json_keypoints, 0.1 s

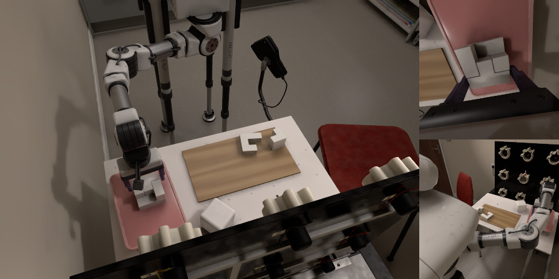R 746 -335 112, 0 0 -100, 8 -100 0, 88. Base. Camera 1216 -295 902, -57 19 -80, 30 95 1
{"arm": {"points": [746.3, -334.5, 231.9, 741.8, -281.0, 111.8, 750.1, -388.3, 111.9]}, "base": [0.0, 0.0, 0.000]}

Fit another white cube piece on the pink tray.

{"arm": {"points": [746.1, -334.6, 250.6, 741.8, -281.0, 130.6, 750.1, -388.3, 130.7]}, "base": [0.0, 0.1, 0.000]}
